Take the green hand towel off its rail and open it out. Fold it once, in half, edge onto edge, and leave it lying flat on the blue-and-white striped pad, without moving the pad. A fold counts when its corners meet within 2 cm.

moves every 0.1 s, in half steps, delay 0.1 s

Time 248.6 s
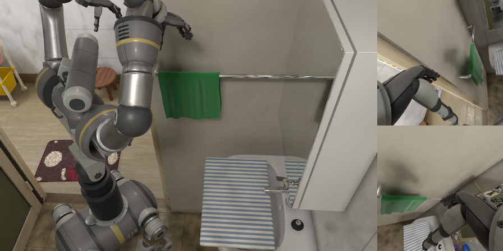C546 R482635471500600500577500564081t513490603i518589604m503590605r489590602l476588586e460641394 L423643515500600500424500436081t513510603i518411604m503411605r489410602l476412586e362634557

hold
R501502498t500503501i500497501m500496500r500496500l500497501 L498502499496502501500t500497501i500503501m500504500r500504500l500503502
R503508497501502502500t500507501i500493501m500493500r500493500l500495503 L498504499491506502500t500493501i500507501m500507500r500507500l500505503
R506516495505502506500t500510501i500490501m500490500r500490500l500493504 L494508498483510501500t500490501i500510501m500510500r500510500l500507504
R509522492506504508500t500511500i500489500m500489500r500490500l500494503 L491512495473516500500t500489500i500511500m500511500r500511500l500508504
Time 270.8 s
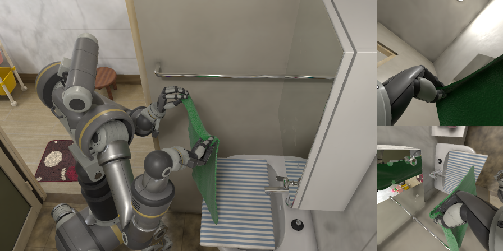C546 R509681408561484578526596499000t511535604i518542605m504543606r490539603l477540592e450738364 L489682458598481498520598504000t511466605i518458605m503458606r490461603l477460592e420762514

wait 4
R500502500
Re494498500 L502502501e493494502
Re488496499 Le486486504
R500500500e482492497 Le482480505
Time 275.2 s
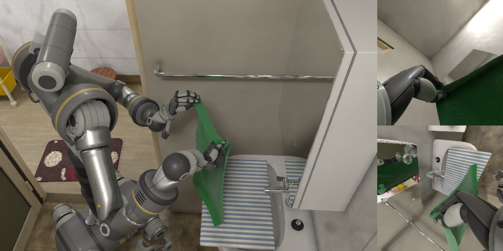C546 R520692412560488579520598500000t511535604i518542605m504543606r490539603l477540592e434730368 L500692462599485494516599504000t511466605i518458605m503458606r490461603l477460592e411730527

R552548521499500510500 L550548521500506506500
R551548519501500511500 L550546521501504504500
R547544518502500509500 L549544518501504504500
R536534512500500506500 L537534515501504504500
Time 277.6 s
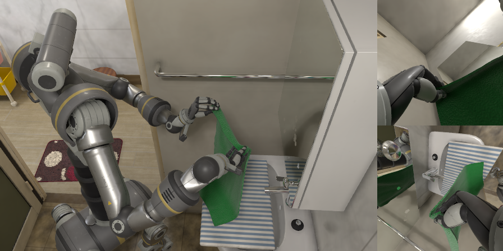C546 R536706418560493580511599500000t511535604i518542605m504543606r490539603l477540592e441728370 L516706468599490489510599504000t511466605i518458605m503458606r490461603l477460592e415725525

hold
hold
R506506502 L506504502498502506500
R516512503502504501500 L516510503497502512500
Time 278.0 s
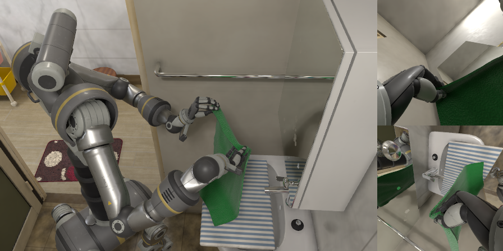C546 R536706418560493580511599500000t511535604i518542605m504543606r490539603l477540592e441728370 L516706468599491489510599504000t511466605i518458605m503458606r490461603l477460592e415725525

R527520506502508501500 L527518506496500522500
R535526508502510501500 L536522506494500529500e505496497
R539528509502510501500 L540524507493502533500e512486501
R541530508502512501500 L543526508492502535500e516480501
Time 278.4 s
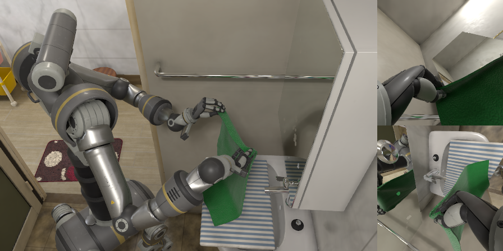C546 R542711419564493576511599501000t511535604i518542605m504543606r490539603l477540592e443728371 L522711470599508488492600500000t511466605i518458605m503458606r490461603l477460592e416725525

R543532508502512501500 L543526508492502535500e516480496
R541534508502512501500 L543526508492502535500e518476495
R541534510502512501500 L541528508492502535500e520470495
R539536509501514502500 L541532508494502536500e521472493
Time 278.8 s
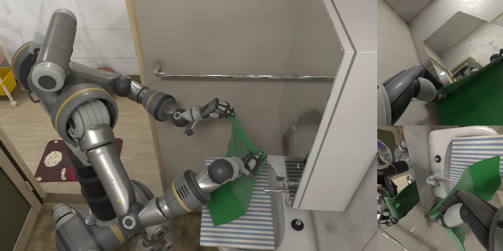C546 R551718421571492570510599502000t511535604i518542605m504543606r490539603l477540592e447729374 L531717471594532485467594494000t511466605i518459605m503458606r490461603l477460592e420720524

R535538508501512502500 L537536509494504534500e517478490
R529542508501512502500 L533540509495504532500i497523487
R523546509501512504500t508539474 L525542507496506528500
R517550507501512504500 L519546506497508524500
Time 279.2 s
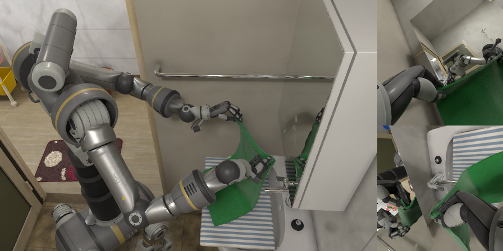C546 R559727423577492563509600502000t511535604i518542605m504543606r490539603l477540592e450731378 L539726473583553481445583492000t511466605i518459605m503458606r490461603l477460592e423715522

R513550506499510504500 L515548504498508520500
R510548503498508506500m500486492 L513544504499506518500
R508536502499506504500 L509536505498506514500
R504524501499506502500 L505524504499504510500
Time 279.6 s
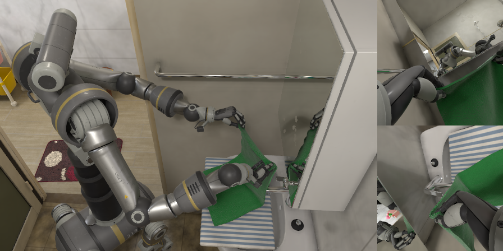C546 R562737423581495558505600501000t511535604i518542605m504543606r490539603l477540592e451734381 L542736474573564476433574494000t511466605i518459605m503458606r490461603l477460592e425713519

R492516498499504504500 L494518498500498506500
R479516492498500506500 L482518491501494502500
R463524485498500508500 L465526484504490499500
R450532479495500509500 L452532480507488498500
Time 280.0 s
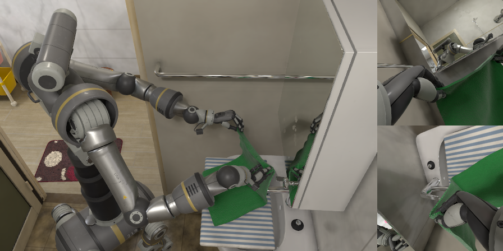C546 R559741422582498557502600500000t511535604i518542605m503543606r490539603l477540592e449735381 L539741473571566478431572493000t511466605i518459605m503458606r490461603l477460592e425713519

R442536477495500511500 L446538478506486500500
R441538475495500511500 L445540476504484499500
R441540475495500511500 L447542474504486501500
R442542477494500513500 L446544476504488501500e465552484
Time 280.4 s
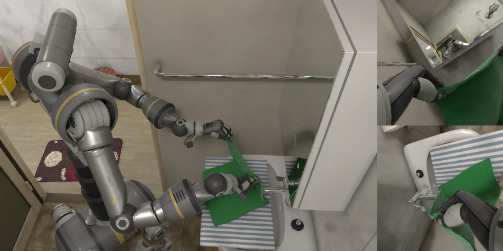C546 R547749417582507556495600496000t511535604i518542605m503543606r490539603l477540592e438736377 L528749468574567488432573489000t511466605i518459605m503458606r490461603l477460592e420721520

R445544480494500513500 L448546479503490503500e458558480
R448548479494500513500 L450550479502494507500
R450552479492498512500 L453552482500496508500
R453554482492498514500e463502498 L455556483497498510500
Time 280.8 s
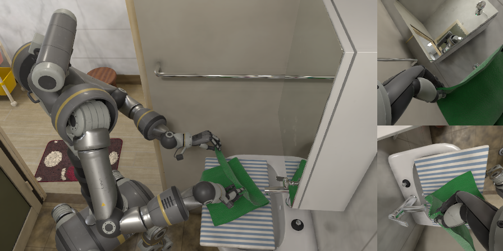C546 R535760413581517556485599492000t511535604i518542605m503544606r490539603l477540592e428737374 L516759463572569494431571486000t511466605i518459605m503458606r490461603l477460592e412732517

R455554483494500515500 L457556483497500512500e467532491
R459552484494500513500 L459552484497502512500
R468540489495500511500 L468540489497502510500
R479526494496500507500 L479526492498500506500
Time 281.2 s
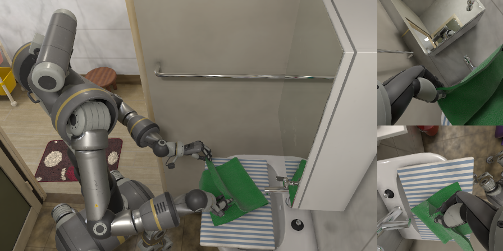C546 R525771409579527556476596487000t511535604i518542605m503544606r490539603l477540592e421737373 L507771460566575492425565485000t511466605i518459605m503458606r490461603l477460592e406739515

R490514497 L490514497
R499504498499500502500
hold
hold
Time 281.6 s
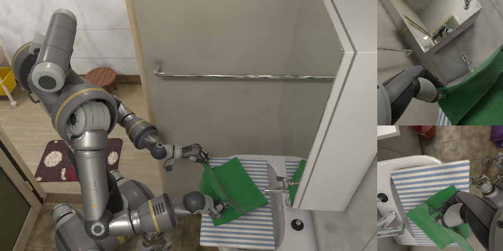C546 R523774409578530555473595485000t511535604i518542605m503544606r490539603l477540592e419737373 L505774459565576492424563484000t511466605i518459605m503458606r490461603l477460592e404740515

hold
R507490504501500498500 L505490504501500498500
R516478509501500496500 L513478506501500496500
R527462514504500495500 L523464513500500492500
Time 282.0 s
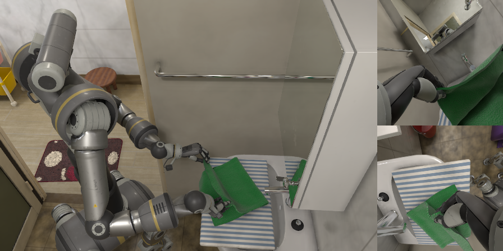C546 R525772409578529555474596486000t511535604i518542605m503544606r490539603l477540592e419737373 L506772460566575492425564484000t511466605i518459605m503458606r490461603l477460592e404740515

R536450519504502493500 L531452515501500490500
R541444522504502493500 L536444519501498488500
R545442523502500492500 L538440519502498486500
R545442523502500492500 L540442520501500488500
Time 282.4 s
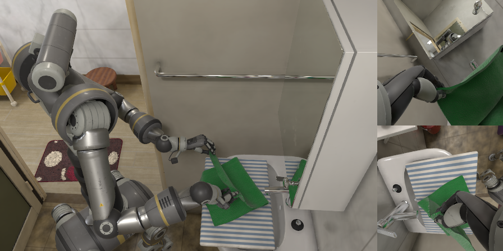C546 R533761413580524555479597489000t511535604i518542605m503544606r490539603l477540592e426737373 L513761463571570493430570484000t511466605i518459605m503458606r490461603l477460592e407737516

R545444523505500491500 L542444520501500488500
R547446524505502491500 L545448523501502490500e529466508
R548450522504502493500 L549450525500502492500
R548454522504502495500 L551452525500502494500
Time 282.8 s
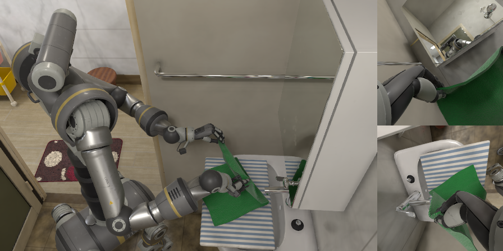C546 R543749418582517555485599491000t511535604i518542605m503544606r490539603l477540592e436735375 L523749468577564493436576486000t511466605i518459605m503458606r490461603l477460592e413731518

R544460521504502495500 L548460522501502496500
R541462518502502494500 L546462522501504498500
R539466517502502494500 L544466519501504498500e530460503
R539470517502502494500 L542474520498506499500e532454505
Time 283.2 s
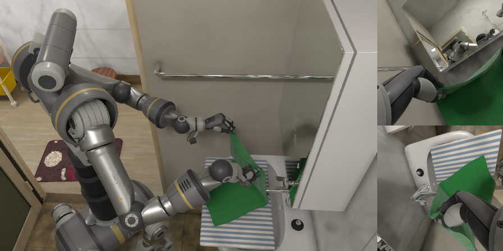C546 R552740422583513554489599493000t511535604i518542605m503544606r490539603l477540592e446732377 L533740473578562491438577487000t511466605i518459605m503458606r490461603l477460592e419724518

R537480517503502497500 L541482518498510501500e527458501
R531494515503502497500 L534498518496514507500
R523512513501502496500 L527516514496518513500
R518516509 L520522510494518513500
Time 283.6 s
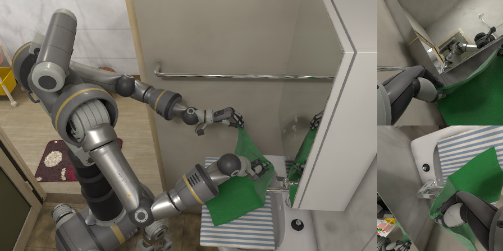C546 R560738426584510553491600495000t511535604i518542605m503544606r490539603l477540592e454731380 L541739476575564484434575491000t511466605i518459605m503458606r490461603l477460592e424715518

R513514506 L512518508495514511500
R508508502 L507512504
hold
hold
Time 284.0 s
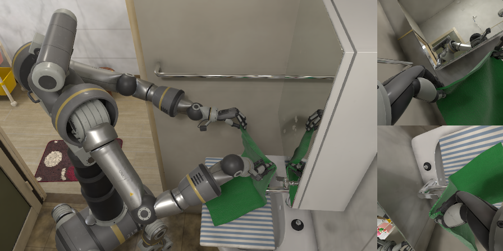C546 R562740427584509553492600495000t511535604i518542605m503544606r490539603l477540592e455731382 L544742477569568476429570494000t511466605i518459605m503458606r490461603l477460592e426713516

hold
L499500502
hold
hold
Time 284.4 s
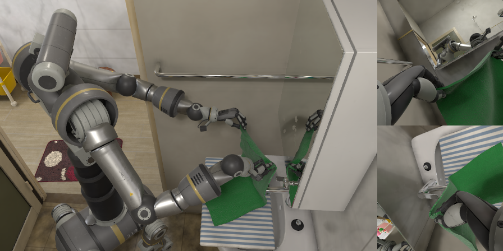C546 R562740427584509553492600495000t511535604i518542605m503544606r490539603l477540592e455731382 L544742477569568476429570494000t511466605i518459605m503458606r490461603l477460592e426713516

hold
hold
hold
L500500500500502500500
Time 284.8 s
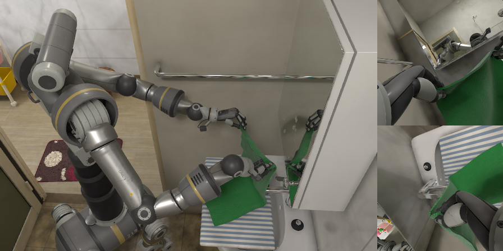C546 R562740427584509553492600495000t511535604i518542605m503544606r490539603l477540592e455731382 L544742477569568476429570494000t511466605i518459605m503458606r490461603l477460592e426713516

hold
hold
hold
hold
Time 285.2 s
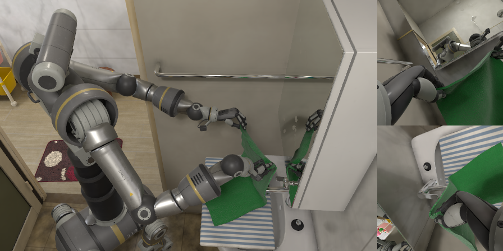C546 R562740427584509553492600495000t511535604i518542605m503544606r490539603l477540592e455731382 L544742477569568476429570495000t511466605i518459605m503458606r490461603l477460592e426713516

hold
hold
hold
R491506495 L488504497500498500500
R478514490499500504500 L476512491502494499500
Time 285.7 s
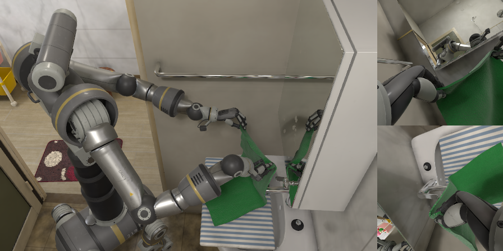C546 R562740427584509553492600495000t511535604i518542605m503544606r490539603l477540592e455731382 L544742477569568476429570495000t511466605i518459605m503458606r490461603l477460592e426713516

R463522485498500506500 L461522485503490497500
R454528480498498506500 L450528477503488497500
R448534477496496507500e453514484 L445534474503488497500
R445536476495496509500 L443536473503486497500
